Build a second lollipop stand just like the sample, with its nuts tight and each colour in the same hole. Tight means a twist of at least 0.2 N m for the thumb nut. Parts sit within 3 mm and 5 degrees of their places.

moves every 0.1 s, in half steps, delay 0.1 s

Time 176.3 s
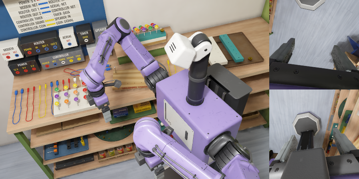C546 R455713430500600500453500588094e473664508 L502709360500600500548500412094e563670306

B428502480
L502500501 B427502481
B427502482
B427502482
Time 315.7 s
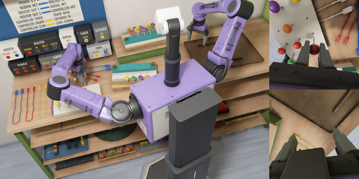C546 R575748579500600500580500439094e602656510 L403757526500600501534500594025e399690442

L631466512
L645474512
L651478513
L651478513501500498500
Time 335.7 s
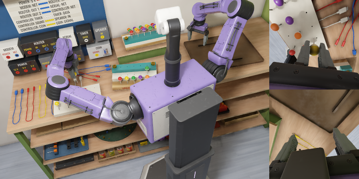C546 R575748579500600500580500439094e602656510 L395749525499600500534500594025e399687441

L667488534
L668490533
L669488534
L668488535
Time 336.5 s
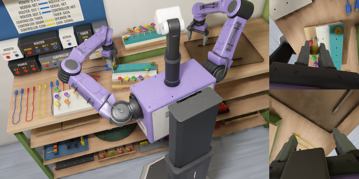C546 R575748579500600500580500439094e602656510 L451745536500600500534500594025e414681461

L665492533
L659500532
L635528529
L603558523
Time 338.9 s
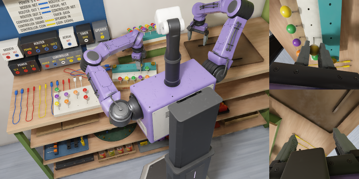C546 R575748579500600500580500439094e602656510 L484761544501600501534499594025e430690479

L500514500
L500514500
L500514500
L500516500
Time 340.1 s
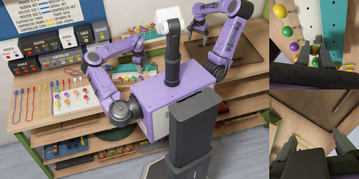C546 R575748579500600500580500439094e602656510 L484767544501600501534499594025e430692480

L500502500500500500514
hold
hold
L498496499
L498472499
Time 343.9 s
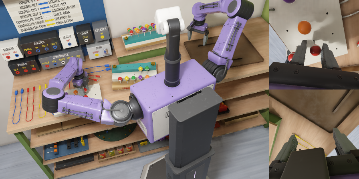C546 R575748579500600500580500439094e602656510 L400773511500600500534500594025e394696430

hold
L500500500
L500496500500500500494
L500480500
L500462500
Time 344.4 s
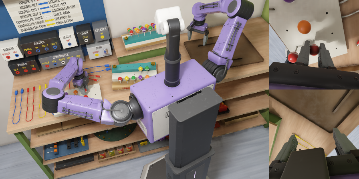C546 R575748579500600500580500439094e602656510 L400773511500600501534499594025e394696430

L500448500
L501446498
L501460498
L500478500
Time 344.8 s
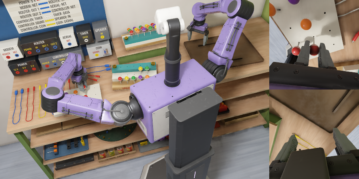C546 R575748579500600500580500439094e602656510 L400764511500600501534499594025e394693428

hold
hold
hold
hold
L503472502
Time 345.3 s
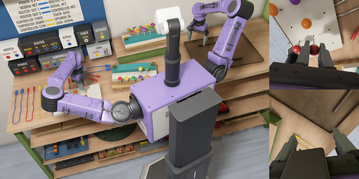C546 R575748579500600500580500439094e602656510 L400763511500600501534500594025e395693428

L513446506
L542426519
L578426534
L612442548
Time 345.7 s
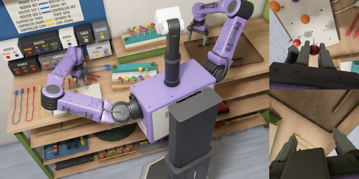C546 R575748579500600500580500439094e602656510 L405754514500600501534499594025e396689430

L632462556
L639476560
L644484560
L645484559
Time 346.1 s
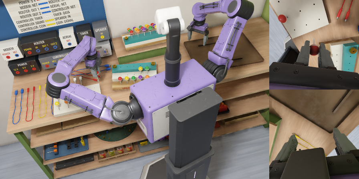C546 R575749579500600500580500439094e602656510 L427748523499600500534500594025e402683444

L646484560502498497500
L647484562
L645486566
L643492565
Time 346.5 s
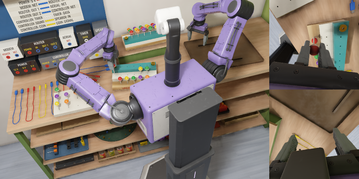C546 R575748579500600500580500439094e602656510 L452745534500600500533500594025e412681459

L637502561
L612530548
L582556534
L546570521
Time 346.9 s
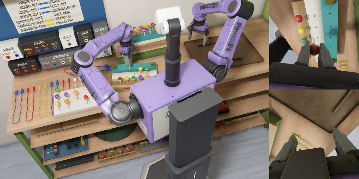C546 R575749579500600500580500439094e602656510 L473750543500600500533500594025e424683472

L521568511
L504546505501500498500
L500524500
L500508500
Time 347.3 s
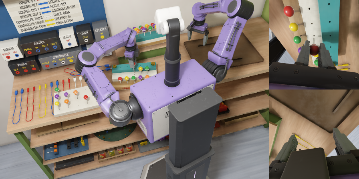C546 R575748579500600500580500439094e602656510 L474757543501600501534499594025e425687475

hold
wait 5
L500502500
L497506501
L496510502
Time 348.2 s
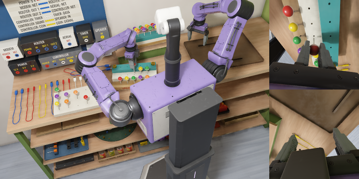C546 R575748579500600500580500439094e602656510 L474758544501600501534499594025e425687475

L497512501
L499514502
L500514500
L500514500
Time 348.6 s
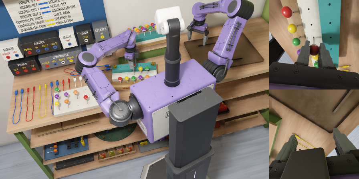C546 R575748579500600500580500439094e602656510 L474760544501600501534499594025e425688476

L501514498
L499516497
L498516499
L500514500
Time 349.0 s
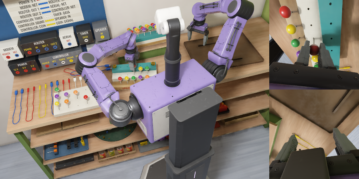C546 R575748579500600500580500439094e602656510 L474762544501600501534499594025e425690476

L500514500
L500514500
L500516500
L500516500
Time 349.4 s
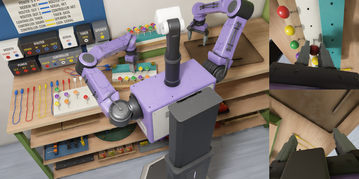C546 R575748579500600500580500439094e602656510 L474765544501600501534499594025e425691477

L499514497
L499510497
hold
L500502500
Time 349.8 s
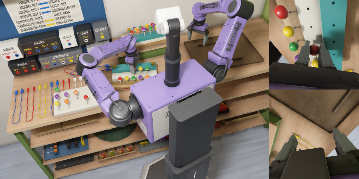C546 R575748579500600500580500439094e602656510 L474767544501600501533499594025e425692477

hold
hold
L500502500500500500514
hold
hold
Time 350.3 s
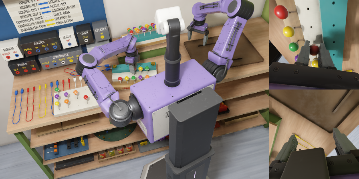C546 R575748579500600500580500439094e602656510 L474767544501600501533499594039e425692477

hold
L500496500
L500478500
L497452498
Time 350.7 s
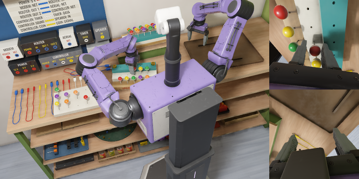C546 R575748579500600500580500439094e602656510 L474767544501600501534499594039e425692477

L473440490
L442446476
L404464462
L375486451
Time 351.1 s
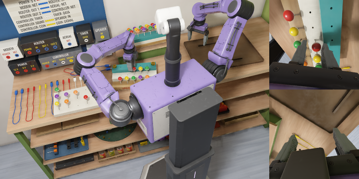C546 R575749579500600500580500439094e603656510 L468758542501600501534499594039e420687471

L359500444
L354506440
L350508438
L350508438
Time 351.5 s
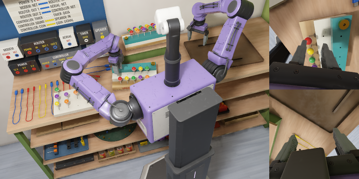C546 R575748579500600500580500439094e603656510 L442758532501600501533498594039e407687456

L350508438
L350510438
L350510438498502503500
L351510437
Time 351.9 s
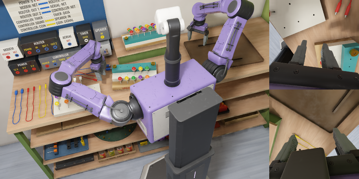C546 R575748579500600500580500439094e603656510 L417759522501600501534498594039e398689440

L352514439
L355518441
L376520450
L403518459
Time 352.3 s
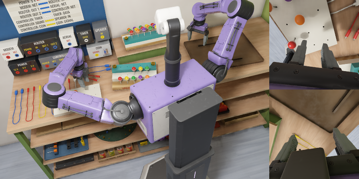C546 R575748579500600500580500439094e603656510 L396761513500600501534499594039e395693429

L439512474
hold
L489502495
hold
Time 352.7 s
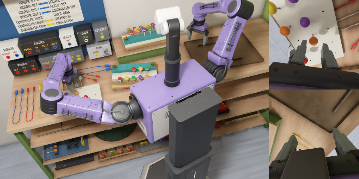C546 R575748579500600500580500439094e602656510 L386763509500600501534499594039e394694426

hold
L498516496
L499530494
L499540494
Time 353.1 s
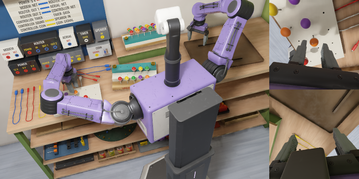C546 R575748579500600500580500439094e602656510 L386764509500600501534500594039e394695426

L499542497
L500540500
L500536500
L500524500
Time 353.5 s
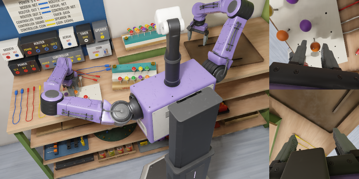C546 R575748579500600500580500439094e602656510 L386771508500600500534500594039e393697427

L500512500
hold
hold
L500500500500500500482
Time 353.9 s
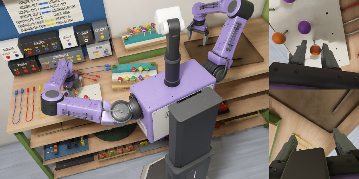C546 R575748579500600500580500439094e602656510 L386774508500600501534500594039e393697427

hold
hold
hold
L500498500
L500482500500500500494
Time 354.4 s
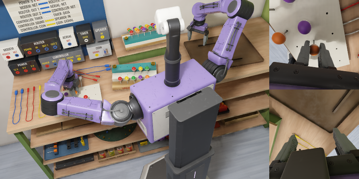C546 R575748579500600500580500439094e602656510 L386774508500600500534500594025e393697427

L500462500
L501446498
L501444498
L501460498
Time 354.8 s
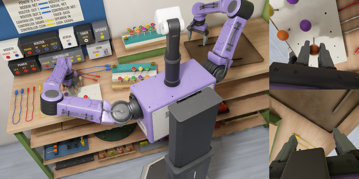C546 R575748579500600500580500439094e602656510 L386766508500600501534499594025e394695426

L500478500
hold
hold
hold
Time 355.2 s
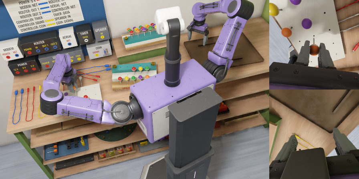C546 R575748579500600500580500439094e602656510 L386764508500600500534500594025e394694425

hold
L504470500
L513444506
L546424521
L583424537
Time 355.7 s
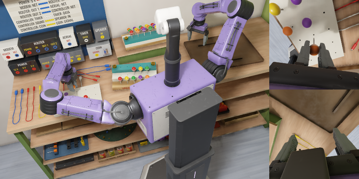C546 R575748579500600500580500439094e602656510 L387758509500600501534499594025e395691425

L616440552
L635460562
L645476566
L648484568
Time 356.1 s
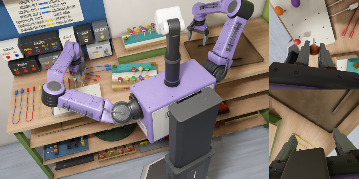C546 R575748579500600500580500439094e602656510 L406749517499600500534500594025e399685435

L648484568
L648484568
L649484571
L649486571
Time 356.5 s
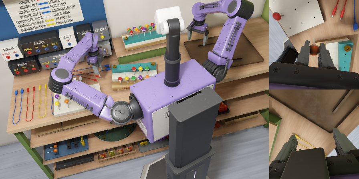C546 R575748579500600500580500439094e602656510 L430746529499600500534500594025e406681451

L647490570502498497500
L643500565
L618528552
L589556538
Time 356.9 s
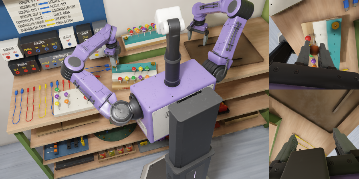C546 R575748579500600500580500439094e602656510 L457746541500600500534500594025e418681466

L552570523
L526568511
L510548504
L503526499
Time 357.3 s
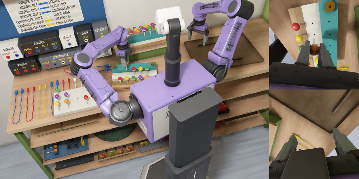C546 R575749579500600500580500439094e602656510 L463755543500600500533500594025e421686472

hold
hold
hold
hold
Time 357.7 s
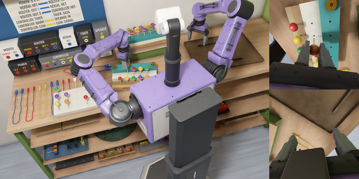C546 R575748579500600500580500439094e602656510 L464758543501600501533499594025e421687472

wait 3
L499502502
L496506502
L496510502
L496512502
L497514501
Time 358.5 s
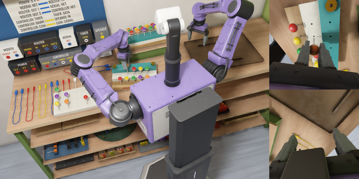C546 R575748579500600500580500439094e602656510 L463759544501600501533499594025e421688472

L497514501
L500514500
L500514500
L500514500
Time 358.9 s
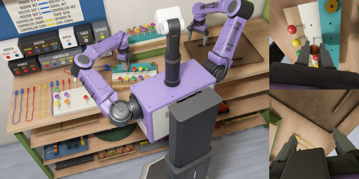C546 R575748579500600500580500439094e602656510 L463761544501600501533499594025e421689472

L500516500
L500516500
L501516498
L501514498
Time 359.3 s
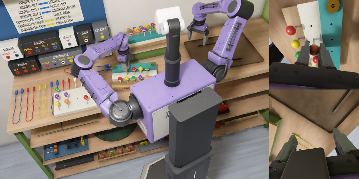C546 R575748579500600500580500439094e602656510 L463764544501600501533499594025e420690473

L500514500
L500514500
L500514500
L500514500
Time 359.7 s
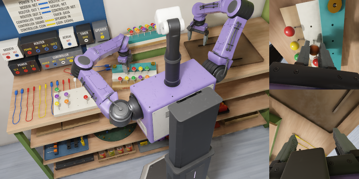C546 R575748579500600500580500439094e602656510 L463766544501600501533499594025e420691473

hold
hold
hold
L500502500500500500514
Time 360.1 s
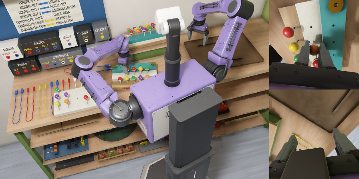C546 R575748579500600500580500439094e602656510 L463767544501600501533499594025e420692473

hold
hold
hold
L501486498
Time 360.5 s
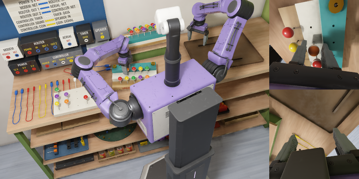C546 R575749579500600500580500439094e602656510 L463768544501600501533499594039e420692473

L498460499
L483442494
L452440480
L416456465
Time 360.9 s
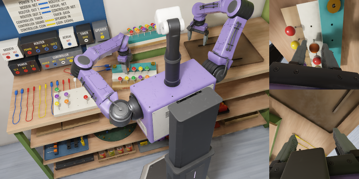C546 R575749579500600500580500439094e602656510 L462761544500600501534499594039e419688471

L383476449
L362494441
L352502435499500502500
L349506433
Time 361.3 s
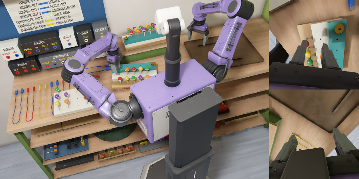C546 R575748579500600500580500439094e603656510 L443757536501600501533499594039e408687457

L347506432
L346508433
L344508432
L343508434
